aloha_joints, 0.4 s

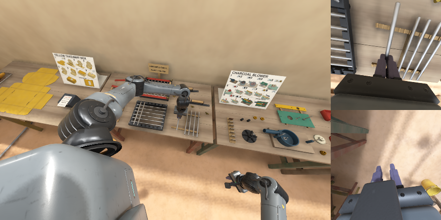R joints 58 10 -79 42 -68 -24 114, 555 -130 875, 0 0 -100, 0 -100 0, 24. L joints 35 52 -51 81 -75 -29 -21, 441 393 904, 0 1 -100, 82 -57 0, 9. Torso joints 593. Base. Head 68 60. Camera 185 62 1710, 19 46 -87, 93 -37 0
[0.605, 0.914, -0.895, 1.416, -1.310, -0.503, -0.360, 0.10, 1.016, 0.177, -1.374, 0.730, -1.195, -0.418, 1.988, 0.25, 0.593, 0.000, 0.000, 0.000, 1.187, 1.048]

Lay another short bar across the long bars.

[0.397, 1.155, -0.854, 1.635, -1.171, -0.412, -0.354, 0.00, 1.016, 0.177, -1.374, 0.730, -1.194, -0.419, 1.988, 0.25, 0.593, 0.000, 0.000, 0.000, 1.187, 1.048]
